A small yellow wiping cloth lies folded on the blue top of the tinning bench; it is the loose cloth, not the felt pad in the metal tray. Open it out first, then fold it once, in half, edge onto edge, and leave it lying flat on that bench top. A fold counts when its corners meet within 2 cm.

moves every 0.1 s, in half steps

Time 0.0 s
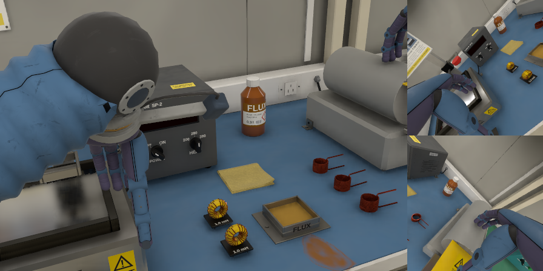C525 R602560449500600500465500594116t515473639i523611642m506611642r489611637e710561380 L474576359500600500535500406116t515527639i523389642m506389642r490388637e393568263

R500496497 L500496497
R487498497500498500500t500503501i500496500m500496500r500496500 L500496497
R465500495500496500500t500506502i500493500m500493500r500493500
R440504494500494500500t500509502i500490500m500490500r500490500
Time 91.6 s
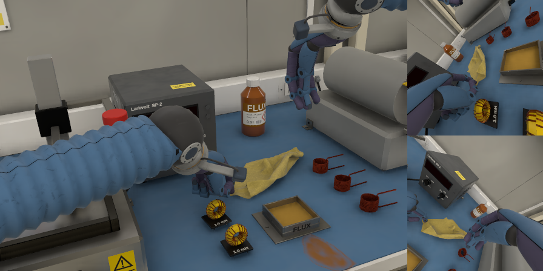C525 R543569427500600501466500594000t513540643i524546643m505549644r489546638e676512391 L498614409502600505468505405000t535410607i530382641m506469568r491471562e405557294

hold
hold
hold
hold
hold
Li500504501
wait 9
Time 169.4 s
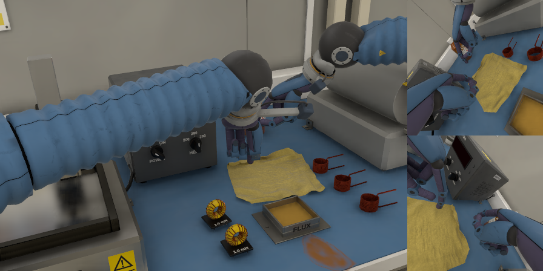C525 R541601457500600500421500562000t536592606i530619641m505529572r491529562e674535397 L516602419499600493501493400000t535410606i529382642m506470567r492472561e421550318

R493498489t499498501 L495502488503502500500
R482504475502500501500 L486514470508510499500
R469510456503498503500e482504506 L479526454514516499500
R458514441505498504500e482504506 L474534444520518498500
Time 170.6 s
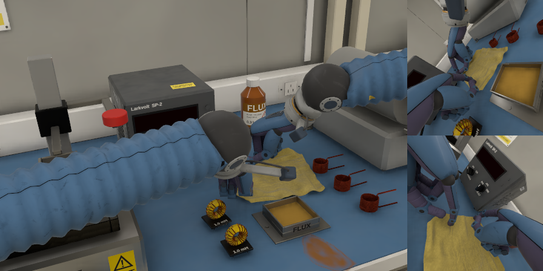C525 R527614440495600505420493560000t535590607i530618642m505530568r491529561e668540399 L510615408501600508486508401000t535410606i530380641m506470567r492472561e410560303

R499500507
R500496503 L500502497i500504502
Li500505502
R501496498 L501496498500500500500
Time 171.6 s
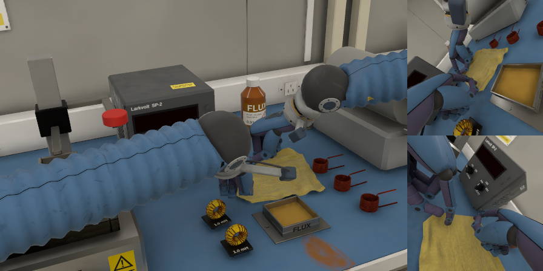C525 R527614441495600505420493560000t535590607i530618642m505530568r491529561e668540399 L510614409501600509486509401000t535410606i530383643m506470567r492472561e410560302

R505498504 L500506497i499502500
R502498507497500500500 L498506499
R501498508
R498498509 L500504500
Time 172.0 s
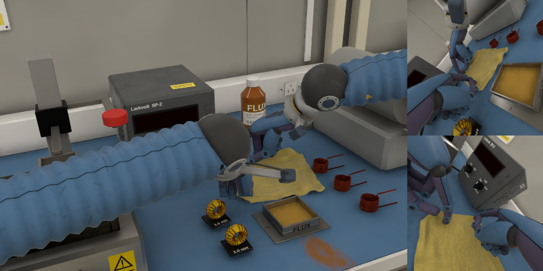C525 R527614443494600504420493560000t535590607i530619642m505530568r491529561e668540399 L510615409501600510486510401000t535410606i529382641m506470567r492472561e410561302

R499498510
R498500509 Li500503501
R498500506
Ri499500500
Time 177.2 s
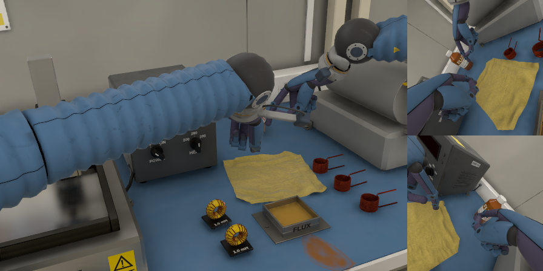C525 R549599463490599493438499578000t535590607i529618642m505530568r491529561e681536395 L516601431488599505485503401000t535410606i529382642m506470567r492472561e426549323

L503492581498502506500e556496555
Re490498502 L497498578499502504500e553504549
R498500496500500500500 L497502573499502504500e551508545
L497498557e543506536
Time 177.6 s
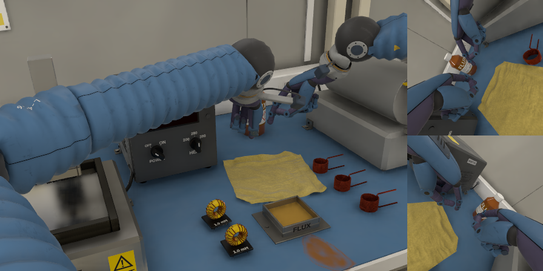C525 R550599464490599493439500580000t535590607i529618642m505530568r491529561e680534395 L516601447484599502484500401000t535410606i529382642m506470567r492472561e437547332

L499498538500502503500
R500496497 L497498519
hold
hold
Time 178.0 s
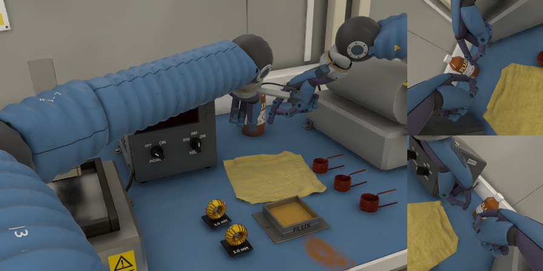C525 R550599464490599492439500580000t535590607i529618642m505530568r491529561e680534395 L516601455482598502483499402000t535410606i529382642m506470567r492472561e441547335

L500496497
R500496497
hold
Lt500502503m500500501
Lt499520520i498502500m499501515r500501506
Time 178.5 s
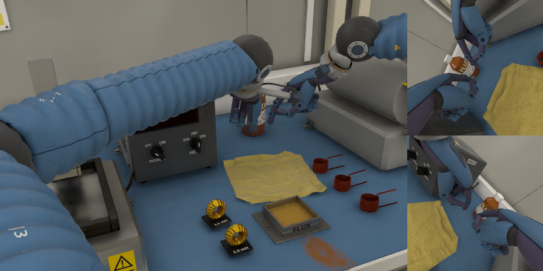C525 R550599464490599492439500580000t535590607i529618642m505530568r491529561e681534395 L516601455482598502483499402000t535412608i529382642m506470568r492472561e441547335

Lt493557537i496505500m499486548r499500531
Lt487585533i495506500m500453567r498466568
Lt483585514i496505500m501428554r497430567
Lt487557498m501443525r499420540
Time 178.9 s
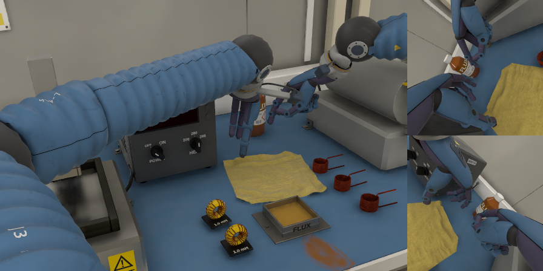C525 R550599464490599492439500580000t535590607i529618642m505530568r491529561e680534395 L516601455482598502483499402088t520504645i524389642m506414641r489424636e441548335

Lt493532493
Lt497516495m500483500r501479499
Lr500494499
Lr500497499
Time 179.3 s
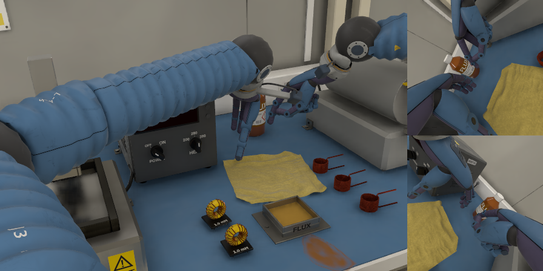C525 R550599464490599492439500580000t535590607i529618642m505530568r491529561e680534395 L516601455482598502483499402116t515527639i523389642m506390642r490389638e441548335

Rt500492510i499499500m500499505r500500501 Lm500498500
Rt497464530i497496500m500500526r500497517
Rt489421538i495494500m500532563r498512553
Rt484409524i495495500m500566565r497550571
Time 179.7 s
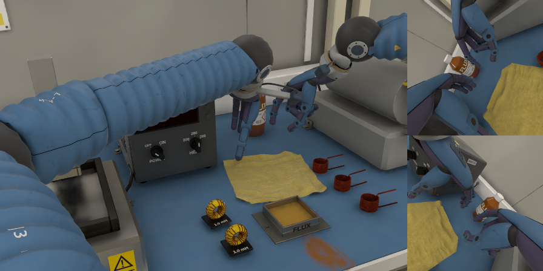C525 R550599464490599492439500580028t528535645i525613642m505543618r491530600e680534395 L516601455482598502483499402116t515527639i523389642m506389642r489388637e441548335

Rt484422502i497497500m501576542r497576554
Rt490456492
Rt496480494m501522501r502529503
Rr501517499
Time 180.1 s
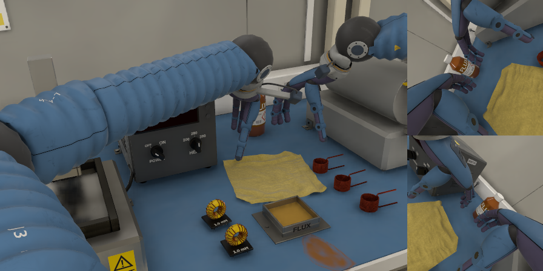C525 R550599464490599492439500580116t516474639i523611642m506609643r490601639e680534395 L516601455482598502483499402116t515527639i523389642m506389642r489388637e441548335

hold
hold
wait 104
Rt500504501 Lt500497501m500501500
R497498497t500510502i500496500m500497499r500496500 L498498499t500489503i500504500m500504500r500504500
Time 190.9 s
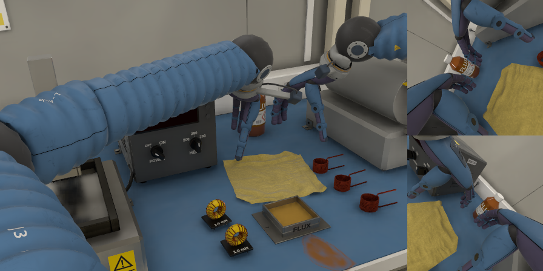C525 R550599464490599492439500580116t516476640i523611642m506610643r490611638e680534395 L516601455482598502483499402116t515525639i523390642m506389642r489388637e441548335

R496498499t499512502i500493500m500493499r500493500 L497502500t500486502i500508500m500508500r500508500
R496500499500502500500t499510504i500490500m500490500r500490500 L499504502501500498500t500489504i500510500m500510500r500510500
R496500499t500509501i500490500m500490500r500490500 L499502502t500489500i500510500m500510500r500510500
R494500498t500510500i500489500m500490500r500489500 L499500502t500489500i500510500m500510500r500510500
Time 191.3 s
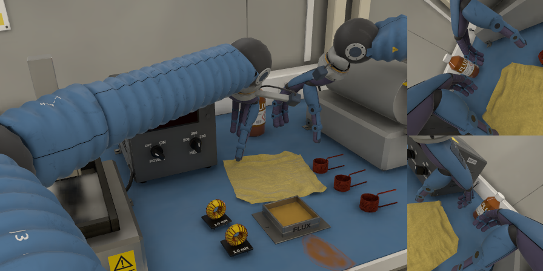C525 R549600464490599492440500580093t515490643i523598642m506599642r490599638e680535395 L516603455483599503483500401092t515508643i523402642m506401642r490401637e441549335

R493498499t500505498i500490500m500490500r500489500 L499502502t500488499i500510500m500510500r500511500
Rt500504499i500489500m500489500r500489500 L497502500503500500500t500494500i500511500m500511500r500511500
R496498499500502500500t500506501i500490500m500489500r500490500 L496502502i500511500m500511500r500511500
R494500498i500489500m500489500r500490500 L496502502i500511500m500511500r500510500
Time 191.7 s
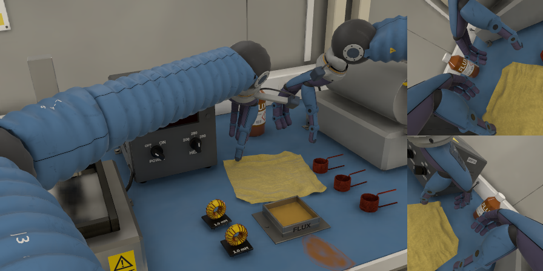C525 R548600464490599492441500581075t515494645i523585642m506585642r490585638e679535395 L516604456483598504483501402073t515504646i523416642m506415642r490415637e441549335

R494500498i500489500m500489500r500490500 L499504502501500498500i500511500m500511500r500510500
R494500498t500505498i500489500m500489500r500489500 L499504502t500495499i500511500m500511500r500511500
R494498498t500505500i500490500m500490500r500489500 L497502500t500495501i500505500m500510500r500511500
R496498499499502502500t500507501i500495500m500495500r500495500 L497502500t500493501i500505500m500505500r500505500
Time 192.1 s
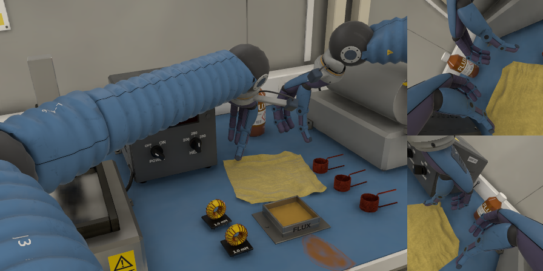C525 R547601464490599492441500581054t515502643i523571642m506571642r490571638e678535396 L515605457484599504483501402055t515498643i523427642m506429642r490429637e441551335

R496498499t500509501i500497500m500497500r500497500 L499502502t500490501i500504500m500503500r500503500
R496500499t500510501 L499502502501500498500t500490501
R496498499t500505501i499495499m500497500 L499502502t500496500i500504499m500503499
R496498499t500501500i500499500m500499500 L497502500503500500500t499500500i500501500m500501500
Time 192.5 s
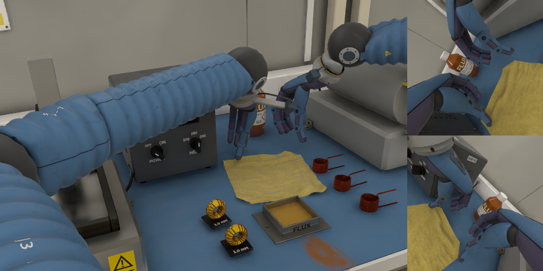C525 R546602465489599492442500581041t515512644i523567642m506568642r490570638e677536396 L515607458484599505483502402042t515489644i523432642m506432642r490430637e441552336

R496498499t500502500 L499502502t500498500i500499500
R496498499t500507501i500498500m500499500 L499502502t500493501i500502500m500501500
R497498497t500501500i500501500m500501500 L499502502501500498500t500485501i499507498m500504498
R497498497500502500500t499500500 L497502500t499500500i500499500m500499500
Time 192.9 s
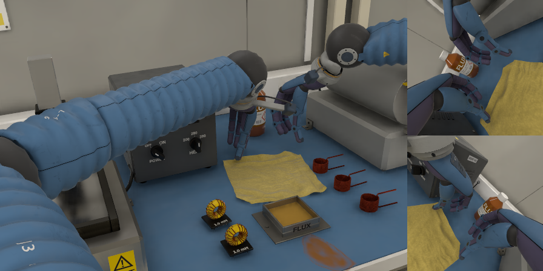C525 R546602465489599492442500581037t515516645i523567642m506568642r490570638e676536396 L515608459485599506483503402033t515482645i523435641m506433641r490430637e441553336

R496498499t500498499m500501500 L497502500t500504499
R496498499 L497502500t500507499
R496498499 L499504502
L499506502
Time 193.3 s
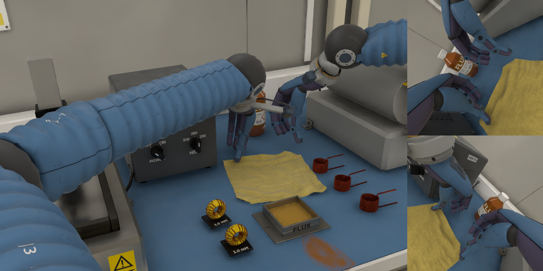C525 R545603465489599492442500582039t515515644i523569642m506569642r490570638e676536397 L515610460485599506483503402039t515485644i523431642m506431642r490430637e441554336

L498508499
R500496497 L500508497
L500508497501500498500e505506504
L500508497
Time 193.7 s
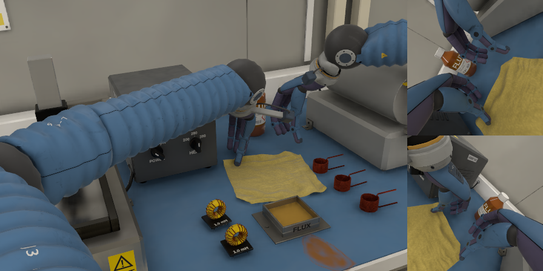C525 R545603465489599492442500582039t515515644i523569642m506569642r490570638e676536397 L515612460485599506483503402040t515485644i523431642m506431642r490430637e441554336

L497508497
hold
Lt501501500
hold
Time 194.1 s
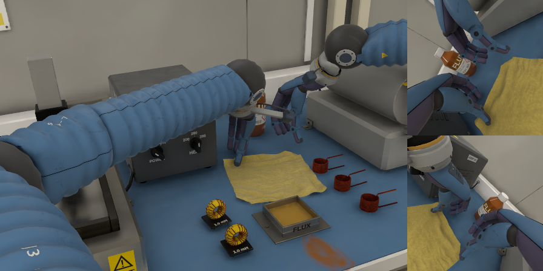C525 R545603465489599492442500582039t515515644i523569642m506569642r490570638e676536397 L515612460485599506483503402040t514486644i523431642m506431642r490430637e441554336

hold
hold
Lt501501500
Lt501502500
R497494497
hold
Lt502502500
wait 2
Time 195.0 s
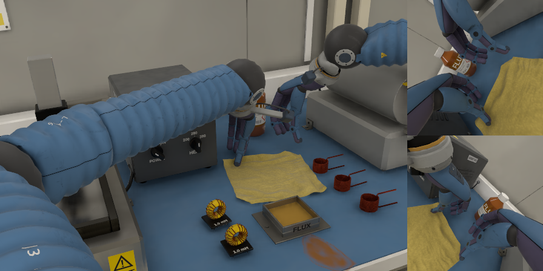C525 R545603465489599492442500582039t515515644i523569642m506569642r490570638e675536397 L515612460485599506483503402040t515486644i523431642m506431642r490430637e441554336

L499508494499500502500t501497500i500503500m500503500r500503500
L498508493496500502500t500493500i500506500m500507500r500507500
L496508492t500490500i500509500m500510500r500510500
L496508492t501488500i500510500m500511500r500511500
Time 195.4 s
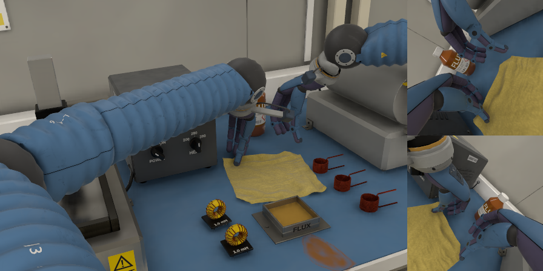C525 R545602465489599492442500582039t515515644i523569642m506569642r490570638e675536397 L515612459484599504483501401029t514481644i523437642m506437642r490437637e442554336

L496508492t501495501i500502500m500501500r500505500
L498506493t502485500i499507498m500503498r500505500
L499506492501500498500t503475499i498512496m500506497r500504500
L498508490t503474498i498513496r500504500
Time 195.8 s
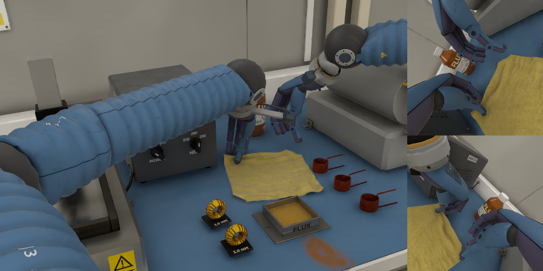C525 R545603465489599492442500582039t515515644i523569642m506569642r490570638e675536397 L515612458485599504483501401000t514462644i522449639m506446640r490446637e441554336

L496506492503500500500i499508498m500507499r500504500
L496506492t502492499i500505500r500506500
L496506492503500500500t502497499i500504500m500503501
L496506492t502499500r500505500
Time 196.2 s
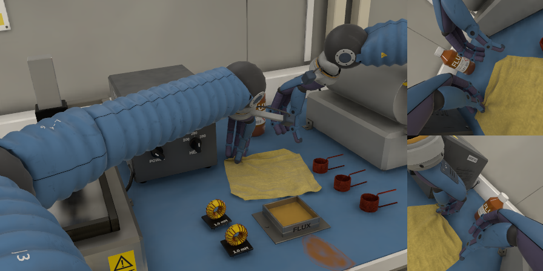C525 R545603465489599492442500582039t515515644i523569642m506569642r490570638e675536397 L514612457485599506483503402000t514461643i523449641m506449641r490452637e440555335

L496506492t501500500i500504500m500503501r500504500
Lt501501500m500503500
Lt501501500i500503500r500502500
Lt501501500m500502500
Lr500501500
L501502496i500501500r500501500
L502496494t501500500
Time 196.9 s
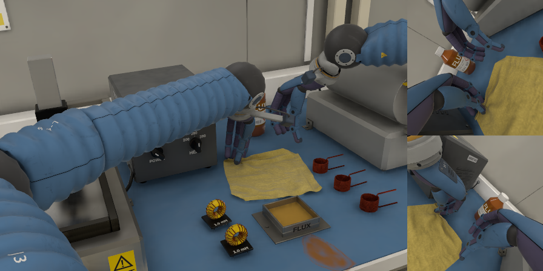C525 R545603465489599492442500582039t515515644i523569642m506569642r490570638e675536397 L514612457485599506483504402000t514464643i523451642m506451642r490456638e439555334

L504488493t501500500
R500496497 L504480493t501500500
L505476494497500500500
L504476493
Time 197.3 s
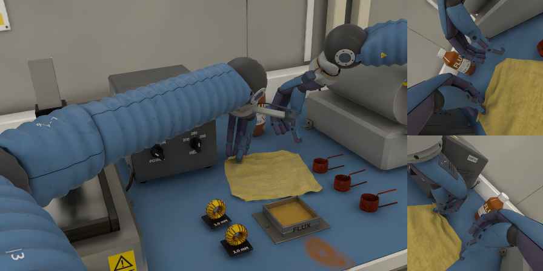C525 R545602465489599492442500582039t515515644i523569642m506569642r490570638e676536397 L515610456485599505483502402000t515465644i523451642m506452642r490456638e439553334

L504478493496500502500
L504480493494500501500
L502484494
hold
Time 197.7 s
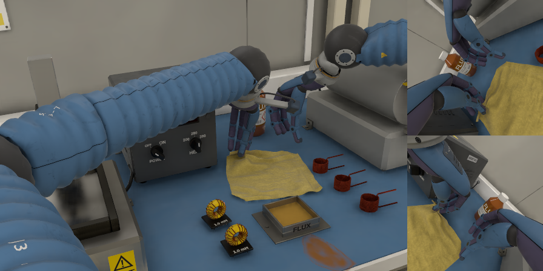C525 R545603465489599492442500582039t515515644i523569642m506569642r490570638e676536397 L516606454484599502483499401000t515465644i523451642m506452642r490456638e440551335

hold
hold
R492498501492492494500 L500490497e508496506
R485498506486482486500 L499484494
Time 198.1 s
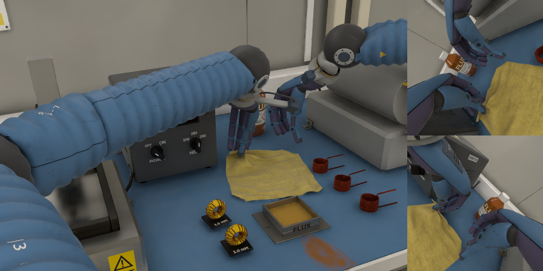C525 R544603465491599489441503580039t515515644i523569642m506569642r490570638e674536397 L516606454484599502483499401000t515465644i523451642m506452642r490456638e440550335

R479498506483478483500 L499480494
R479500506481478482500 L498482496
R479500503481478482500 L500486497
R480504502484480484500
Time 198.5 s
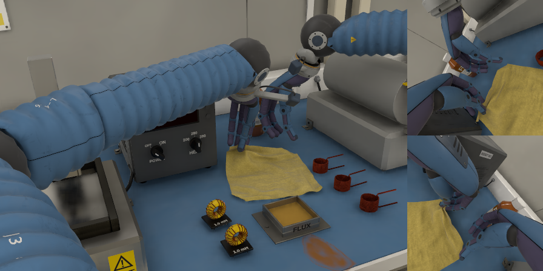C525 R541603466504597477431520570039t515515644i523569642m506569642r490570638e660537401 L516603454484599502483499401000t515465644i523451642m506452642r490456638e440549335

R478518498491488492500
R478528492497496497500
R485528490
R492518494e482510503
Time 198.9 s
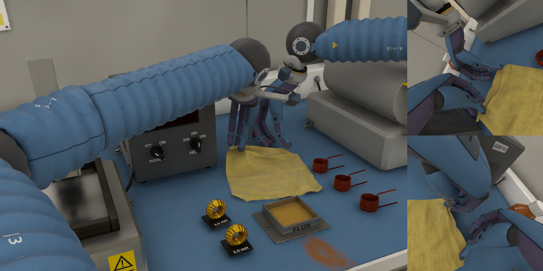C525 R537609466512595471427528563039t515515644i523569642m506569642r490570638e654540402 L516603454484599502483499401000t515465644i523451642m506452642r490456638e440549335

R501508493
R506500490
R510502485
R510498485
